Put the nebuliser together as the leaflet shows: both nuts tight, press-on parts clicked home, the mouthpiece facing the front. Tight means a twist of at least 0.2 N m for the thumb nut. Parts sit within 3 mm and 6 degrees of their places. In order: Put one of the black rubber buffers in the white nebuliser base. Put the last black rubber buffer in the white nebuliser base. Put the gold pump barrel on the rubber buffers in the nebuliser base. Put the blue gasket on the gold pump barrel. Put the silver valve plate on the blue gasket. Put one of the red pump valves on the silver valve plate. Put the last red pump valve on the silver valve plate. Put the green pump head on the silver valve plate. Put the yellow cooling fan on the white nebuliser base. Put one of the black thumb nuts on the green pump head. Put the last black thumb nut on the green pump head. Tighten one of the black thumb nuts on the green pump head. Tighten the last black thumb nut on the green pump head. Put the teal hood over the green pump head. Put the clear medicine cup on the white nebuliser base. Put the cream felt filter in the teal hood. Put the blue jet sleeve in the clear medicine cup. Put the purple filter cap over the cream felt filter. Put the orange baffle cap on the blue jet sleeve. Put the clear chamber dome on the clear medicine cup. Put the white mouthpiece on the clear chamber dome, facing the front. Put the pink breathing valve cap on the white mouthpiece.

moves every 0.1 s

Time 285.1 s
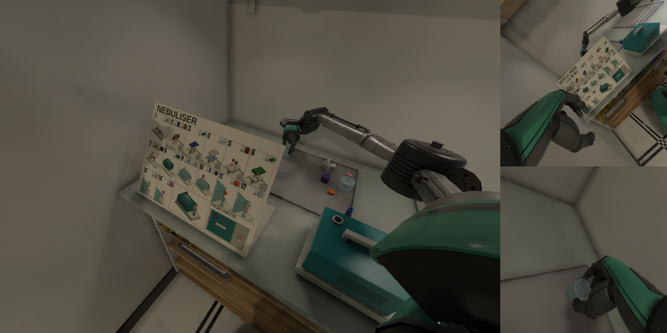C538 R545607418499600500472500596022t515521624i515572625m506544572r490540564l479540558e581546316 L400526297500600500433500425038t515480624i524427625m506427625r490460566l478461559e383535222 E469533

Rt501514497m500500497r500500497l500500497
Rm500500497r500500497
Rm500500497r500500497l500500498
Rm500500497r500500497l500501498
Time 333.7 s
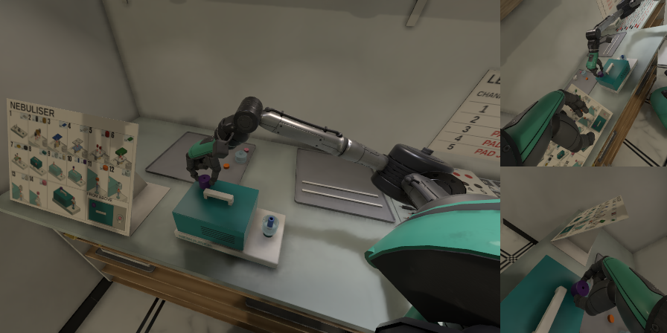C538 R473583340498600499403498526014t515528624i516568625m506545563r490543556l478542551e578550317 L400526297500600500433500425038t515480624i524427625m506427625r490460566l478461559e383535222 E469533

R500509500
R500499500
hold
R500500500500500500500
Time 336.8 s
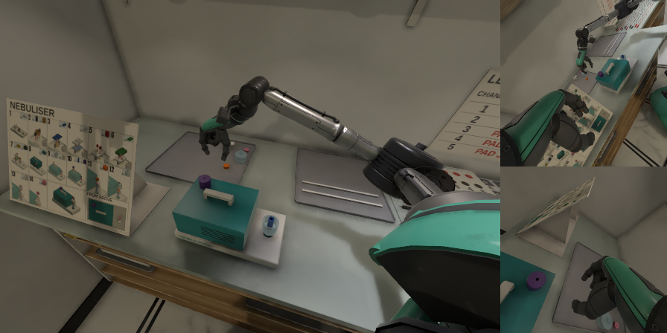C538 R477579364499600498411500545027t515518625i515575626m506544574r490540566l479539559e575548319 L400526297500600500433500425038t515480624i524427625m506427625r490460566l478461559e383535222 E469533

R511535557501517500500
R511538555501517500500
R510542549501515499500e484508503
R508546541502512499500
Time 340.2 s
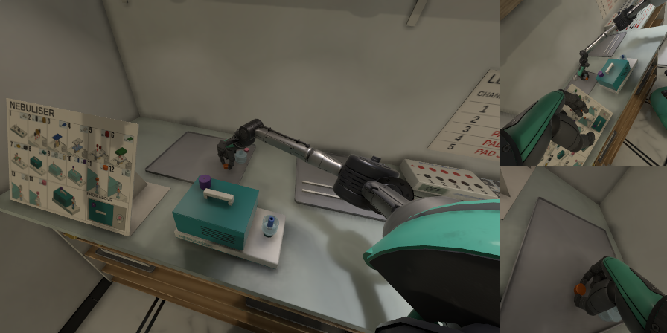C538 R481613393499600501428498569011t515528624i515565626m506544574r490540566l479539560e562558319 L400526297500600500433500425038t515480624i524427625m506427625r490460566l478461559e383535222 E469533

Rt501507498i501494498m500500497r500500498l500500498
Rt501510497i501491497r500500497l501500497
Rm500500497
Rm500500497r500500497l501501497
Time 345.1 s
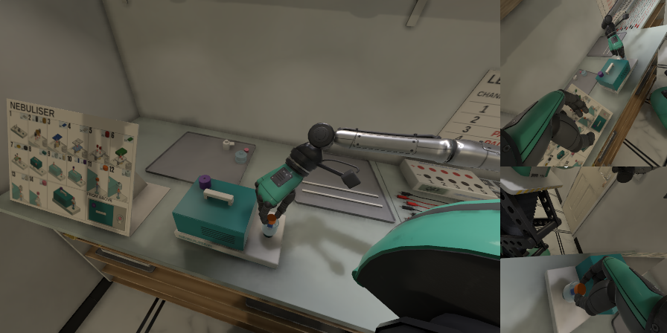C538 R517592318498600500413498451010t515530624i516564625m507545562r490543556l478542551e609528293 L400526297500600500433500425038t515480624i524427625m506427625r490460566l478461559e383536222 E469533

hold
hold
Rt501504499i500495499
Rt500501500i500499500
Rt500499500i500501500
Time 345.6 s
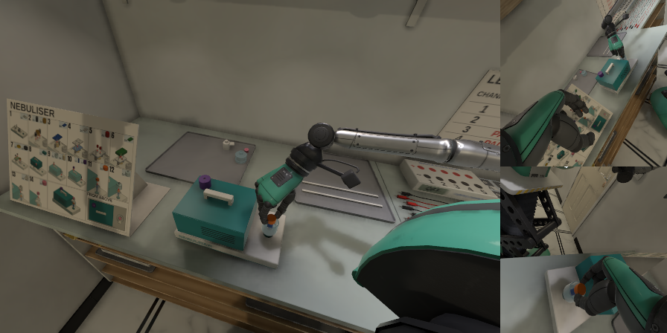C538 R517592318498600500413498451011t515529624i516564626m507545562r490543556l478542551e609528293 L400526297500600500433500425038t515480624i524427625m506427625r490460566l478461559e383536222 E469533

Rt500498500i500502500
Rt500498500i500502500
Rt500497500i500503500
Rt500495500i500505500m500499504r500498504l501498502
Rm500498507r500499503l500499503
Rm500498508r500498507l501498506
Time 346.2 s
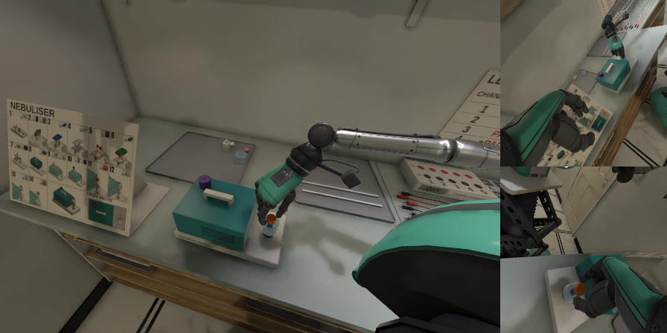C538 R517592318498600500413498451019t515523624i516570626m507544566r490542558l478541553e609528293 L400526297500600500433500425038t515480624i524427625m506427625r490460566l478461559e383536222 E469533

Rm500499507r500500504l500499504
R500492499m500501505r500500504
R500479500r500500502l500500502
R498468510500504500500r500500502
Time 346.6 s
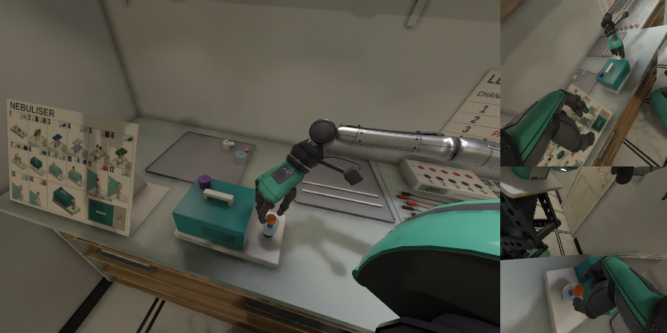C538 R517588318498600500413499451020t515522624i516571626m507544573r490541563l478540557e609527292 L400526297500600500433500425038t515480624i524427625m506427625r490460566l478461559e383536222 E469533

R494464527500511500500m499500501
R490471545500517500500r500500502l500500501
R487487558500521500500m500500501r500499501
R485500564500525500500r500499501
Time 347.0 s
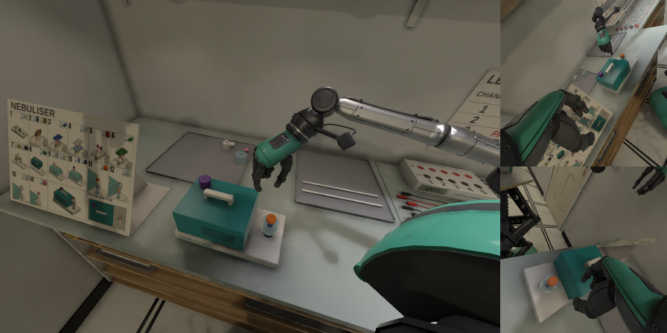C537 R513577335498600500405498470020t515522624i516571626m506544574r490541565l478540559e605533298 L400526297500600500433500425038t515480624i524427625m506427625r490460566l478461559e383536222 E469533

R485507566500528500500r500499501l501499501
R485509565500530500500
R485510565501531500500e473518522
R485510565501531499500
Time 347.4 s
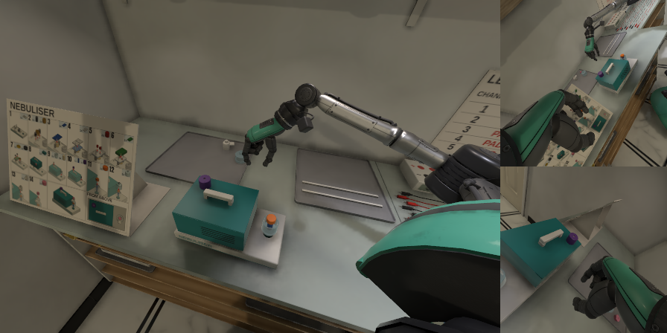C538 R507581361499600499401499511020t515522624i516571626m507544574r490540566l479539560e595543308 L400526297500600500433500425038t515480624i524427625m506427625r490460566l478461559e383536222 E469533

R485509566502530499500
R485512565501529500500
R485514565502528500500
R486520560502525500500
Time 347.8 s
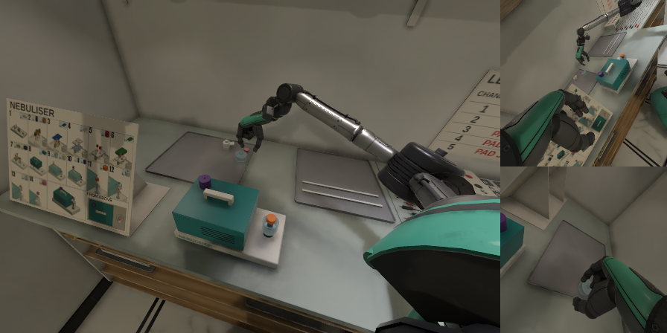C538 R501585388499600499413500549020t515522624i516571626m507544574r490540566l479539560e579549317 L400526297500600500433500425038t515480624i524427625m506427625r490460566l478461559e383535222 E469533

R488528551502520500500
R492532536502515499500
R496529520502510499500
R499520509
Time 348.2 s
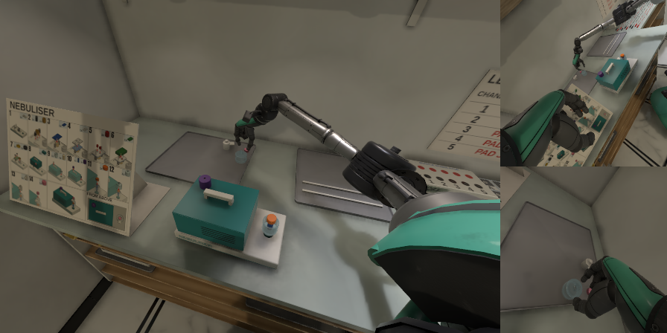C538 R497597403499600499426500568020t515522624i516571626m507544574r490540566l479539560e566552321 L400526297500600500433500425038t515480624i524427625m506427625r490460566l478461559e383535222 E469533

R500511502501502500500
R500504500
hold
hold
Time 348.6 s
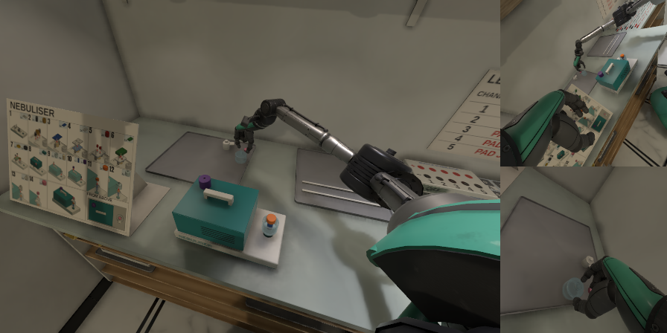C538 R497600404499600500428500569020t515522624i516571626m507544574r490540566l479539560e565553321 L400526297500600500433500425038t515480624i524427625m506427625r490460566l478461559e383535222 E469533

hold
R496504504501500500500t500494500i499506499
R493508507t500489500i499511499
R493515506t500487500i500514500
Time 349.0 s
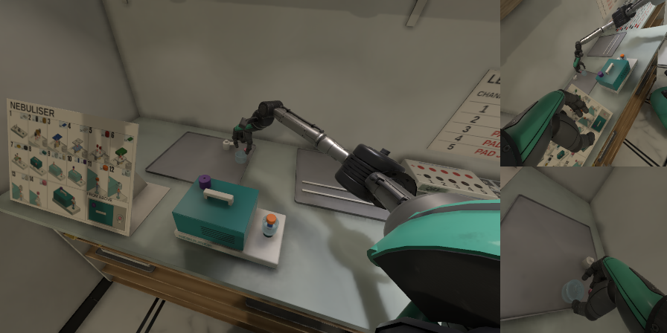C538 R495602406499600500428499569031t515515624i515579625m507544574r490540566l479539560e562554321 L400526297500600500433500425038t515480624i524427625m506427625r490460566l478461559e383535222 E469533

R497520503i500509500
R500520500t500495500
R500513500
R501507500
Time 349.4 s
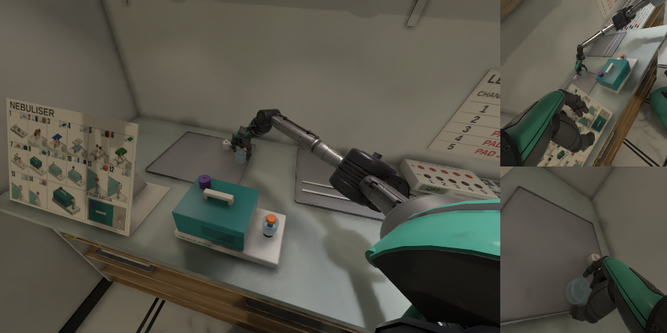C538 R495609406499600500427499569041t515508624i515585625m507544574r490540566l479539560e560556321 L400526297500600500433500425038t515480624i524427625m506427625r490460566l478461559e383536222 E469533

R500503500
R500501500
hold
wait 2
Rt500507500i500494500
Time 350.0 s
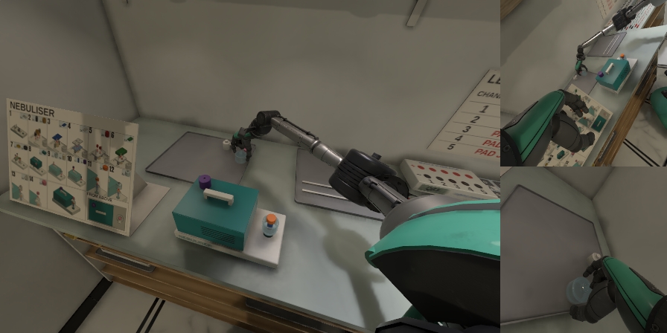C538 R495610406499600501428499569041t515508624i515585625m507544574r490540566l479539560e560556321 L400526297500600500433500425038t515480624i524427625m506427625r490460566l478461559e383535222 E469533

hold
hold
Rt500504500i500495500
Ri500495500
Rt500503500i500495500
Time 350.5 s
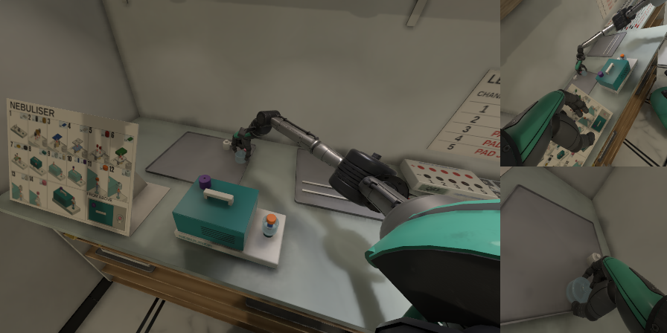C538 R495610406499600501428499569030t515515624i515577625m507544574r490540566l479539560e560556321 L400526297500600500433500425038t515480624i524427625m506427625r490460566l478461559e383535222 E469533

Rt500502500i500498500
Rt501508499i501492499m500500498r500500498l500501498
Rt501514498i501486498m500500497r500500497l500500497
Rt501515498i501485498m500500497l501500497
Rt501517497i502484497m500500497r500500497l501500497
Ri502484497m500500497r500500497
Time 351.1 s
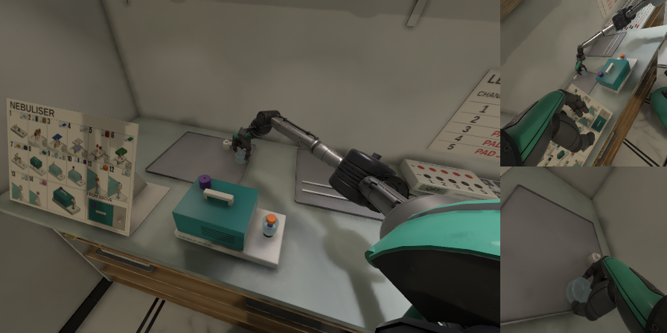C538 R495610406499600501428499569028t515517624i515575625m507544571r490540563l479539556e560556321 L400526297500600500433500425038t515480624i524427625m506427625r490460566l478461559e383535222 E469533

Rm500500497l500500498
Rm500500497r500500497l500500498
hold
R500493499m500500497r500501497l500501498
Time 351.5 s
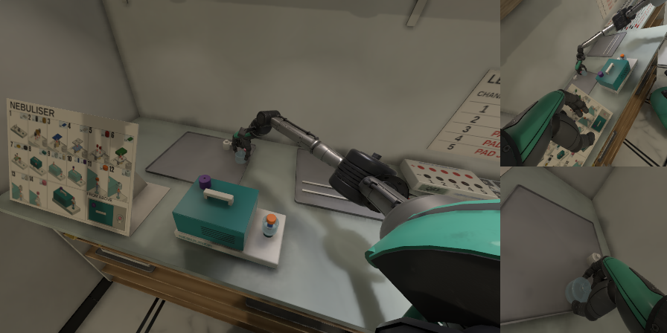C538 R495610406499600501428499569028t515517624i515576625m507544567r490540559l479539553e560556321 L400526297500600500433500425038t515480624i524427625m506427625r490460566l478461559e383535222 E469533

R500481499e505491502
R501465500m500500497r500501498l500501498e507485504
R500450499e505481505
R500443499m500501498r499501499l500501499e503480505
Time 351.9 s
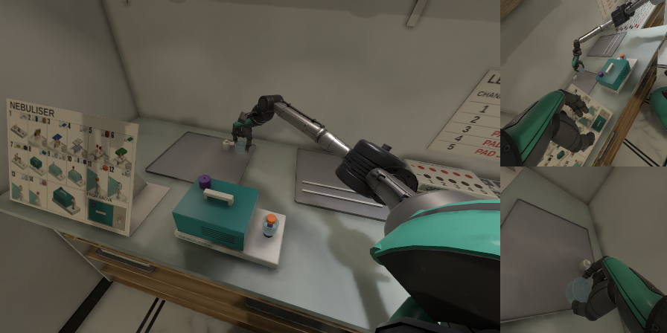C538 R495594406499600501428499569028t515517624i515576625m507544564r491541557l479541551e562552322 L400526297500600499433500425038t515480624i524427625m506427625r490460566l478461559e383536222 E469533

R500442499
R501453499499500499500
R501466500r500501499
R500480500
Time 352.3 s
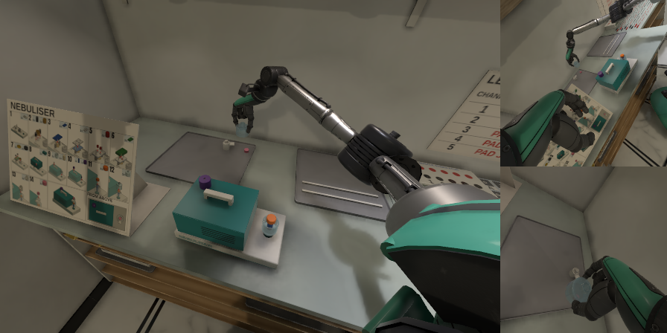C538 R495577407500600500428500569029t515517624i515576625m507545563r490542557l478541551e562544324 L400526297500600500433500425038t515480624i524427625m506427625r490460566l478461559e383536222 E469533

hold
hold
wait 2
R499499499
hold
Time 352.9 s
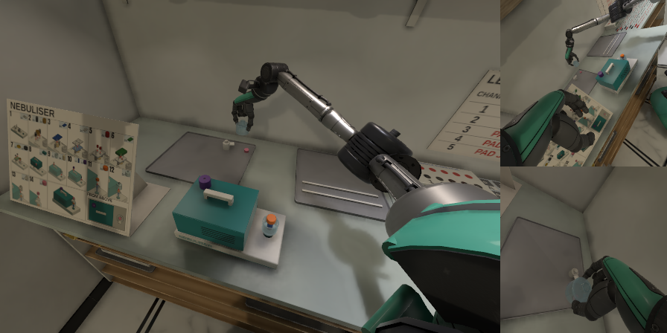C538 R495576406500600500428500569029t515517624i515576625m507545563r490542556l478541551e561544324 L400526297500600500433500425038t515480624i524427625m506427625r490460566l478461559e383536222 E469533

B500500495
B500500487
B500500477
B500499468
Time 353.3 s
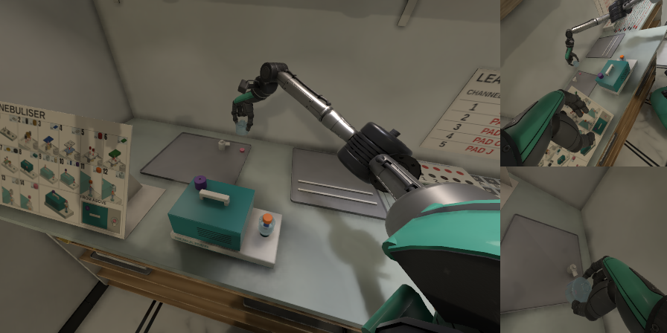C538 R495575406500600500428500569029t515517624i515576625m507545563r490542556l478541551e561544324 L400526297500600500433500425038t515480624i524427625m506427625r490460566l478461559e383536222 E469533

B500499459
B500499450
R501500500 B499500442
B499500435
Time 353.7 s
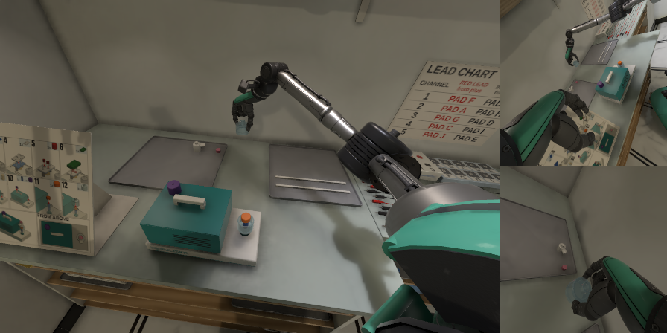C538 R495576406500600500428500569029t515517624i515576625m507545563r490542556l478541551e561544324 L400527297500600499433500425038t515480624i524427625m506427625r490460566l478461559e383536222 E469533

B499499429
B500499423
B500499419
B500499416
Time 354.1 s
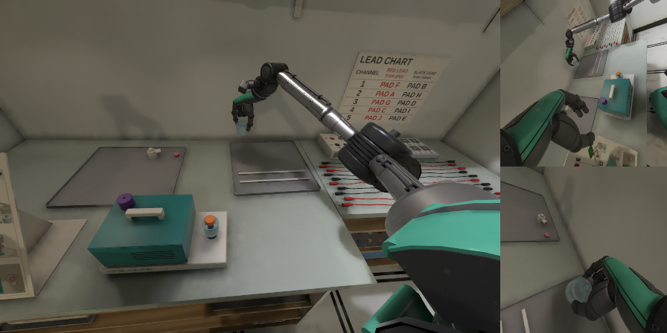C538 R495576406500600500428500569029t515517624i515576625m507545563r490542556l478541551e561544324 L400526297500600499433500425038t515480624i524427625m506427625r490460566l478461559e383536222 E469533

B499499414
B499499414
B500499414
B500499416
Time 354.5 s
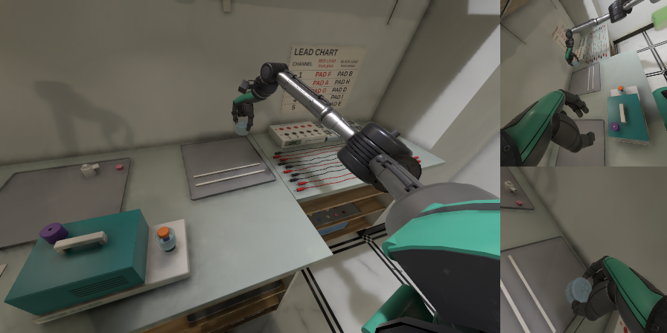C537 R495575406500600500428500569029t515517624i515576625m507545563r490542556l478541551e561544324 L400526297500600499433500425038t515480624i524427625m506427625r490460566l478461559e383536222 E469533

B499499418
B499499423
B500499428
B500499434
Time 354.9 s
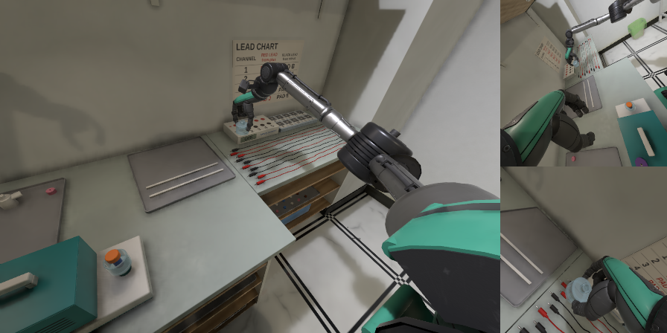C538 R495576406500600500428500569029t515517624i515576625m507545563r490542556l478541551e561544324 L400526297500600499433500425038t515480624i524427625m506427625r490460566l478461559e383536222 E469533

B500499440
B500500448
B500500457
B499500466
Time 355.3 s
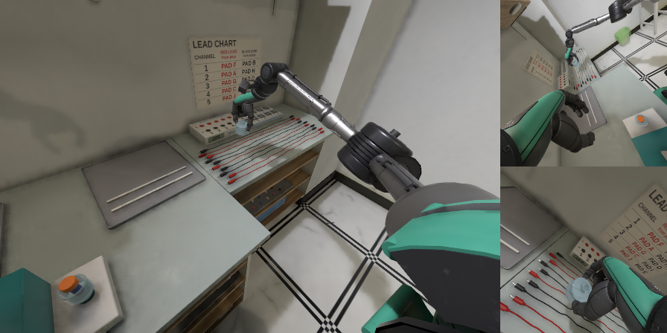C538 R495576406500600500428500569029t515517624i515576625m507545563r490542556l478541551e561544324 L400526297500600499433500425038t515480624i524427625m506427625r490460566l478461559e383536222 E469533

B499499475
B500500485
hold
hold
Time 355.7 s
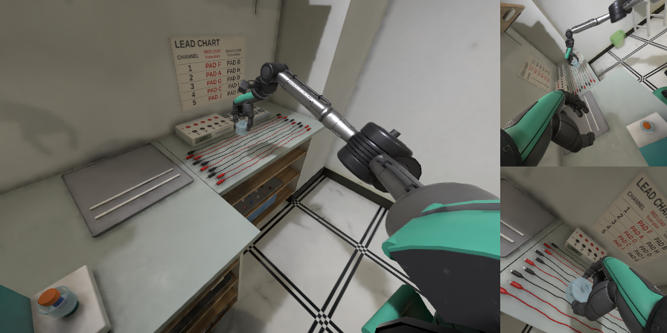C538 R495576406500600500428500569029t515517624i515576625m507545563r490542556l478541551e561544324 L400526297500600499433500425038t515480624i524427625m506427625r490460566l478461559e382536222 E469533

hold
hold
hold
hold
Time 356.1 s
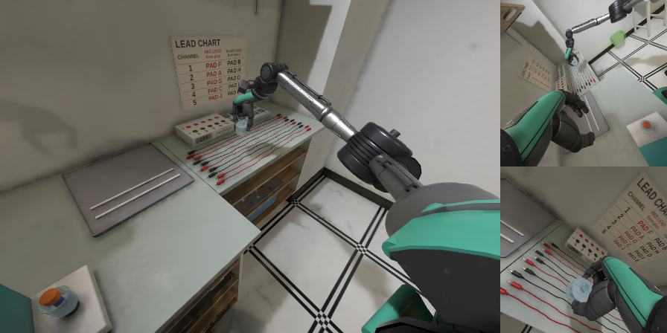C538 R495576406500600500428500569029t515517624i515576625m507545563r490542556l478541551e561544324 L400526297500600500433500425038t515480624i524427625m506427625r490460566l478461559e383536222 E469533

hold
hold
E510502
E534507
E568514
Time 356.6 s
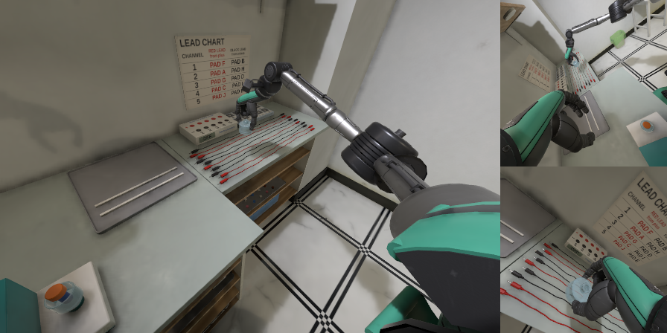C538 R502575407500600500430500572029t515517624i515576625m507545563r490542556l478541551e565543322 L403526301500600500431500428038t515480624i524427625m506427625r490460566l478461559e383535226 E472534

E602521
E629526
E645529
E647530
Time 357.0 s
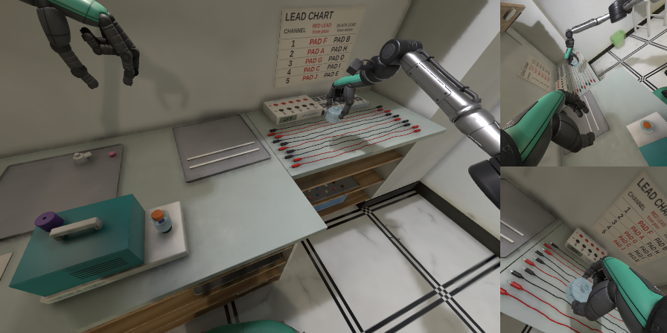C544 R583573387500600500470500595029t515517624i515576625m507545563r490542556l478541551e601541283 L447524338500600499406500467038t515480624i524427625m506427625r490460566l478461559e395533280 E499539

E636528
E612523
E577516
hold
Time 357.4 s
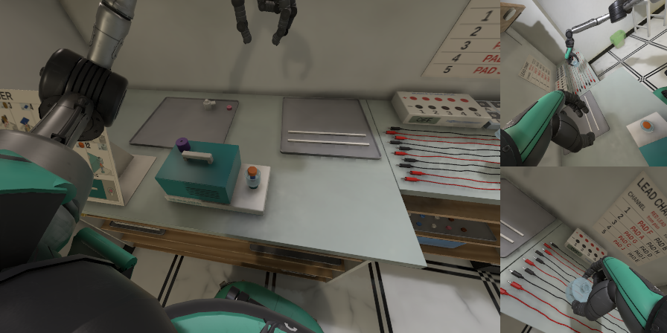C550 R650571329500600500520500598029t515517624i515576625m507545563r490542556l478541551e615539229 L507522351500600499401500517038t515480624i524427625m506427625r490460566l478461559e434531326 E528545

hold
hold
hold
hold
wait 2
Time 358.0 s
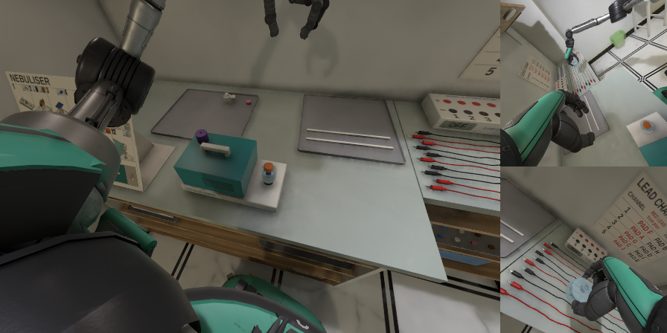C550 R656571319500600500526500597029t515517624i515576625m507545563r490542556l478541551e615539222 L514522350500600499403500523038t515480624i524427625m506427625r490460566l478461559e440531330 E531546

R488496500500499500500
R475493500500498500500
R458494500500496500500
R445497501500494500500
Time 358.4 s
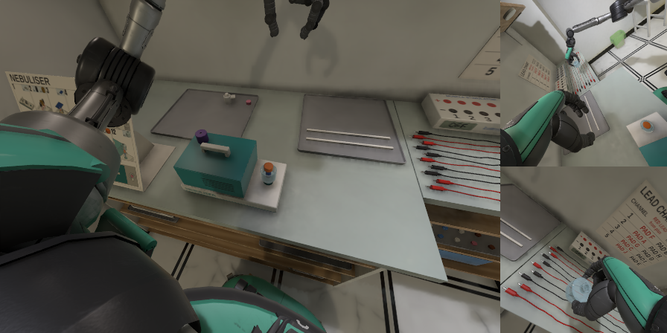C550 R646569319500600500523500597029t515517624i515576625m507545563r490542556l478541551e615540218 L514522351500600499403500523038t515480624i524427625m506427625r490460566l478461559e440531330 E531546

R437500501500493500500
R435500501500492500500
R435501501499491500500t500516498r500501499l500501500
R434500502499490501500e499502501
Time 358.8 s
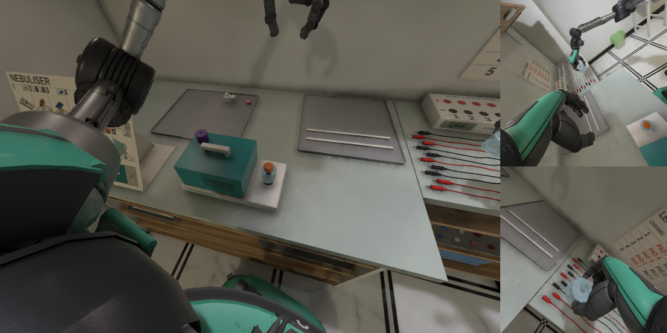C550 R620569320501600501512499599029t515517624i515576625m507545563r490542556l478541551e616544214 L514522350500600499403500523038t515480624i524427625m506427625r490460566l478461559e440531330 E531546

R434501502500489501500
R435500502500488501500
R434501501500488501500
R435500501500488500500
